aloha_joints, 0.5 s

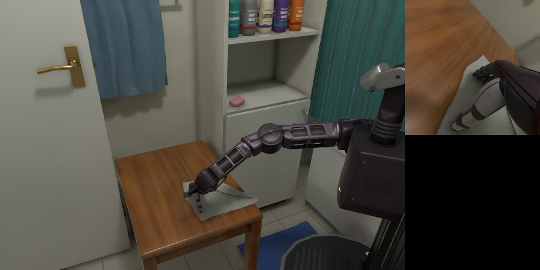R joints 88 -12 -121 46 -106 78 -69, 607 50 514, 0 -1 -100, 70 -71 0, 81, tips 13 -9 104, 18 88 104, 3 89 105, -10 90 102, -23 87 86. Torso joints 299. Camera 239 829 1299, 34 -80 -49, -92 -38 -2
[1.534, -0.215, -2.115, 0.800, -1.859, 1.355, -1.197, 1.00, 0.013, -0.009, 0.104, 0.018, 0.088, 0.104, 0.003, 0.089, 0.105, -0.010, 0.090, 0.102, -0.023, 0.087, 0.086, 0.299]

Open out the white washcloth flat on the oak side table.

[1.432, -0.377, -2.106, 0.406, -1.841, 1.311, -1.406, 1.00, 0.015, -0.009, 0.104, 0.018, 0.089, 0.104, 0.004, 0.088, 0.106, -0.010, 0.090, 0.102, -0.023, 0.088, 0.086, 0.299]
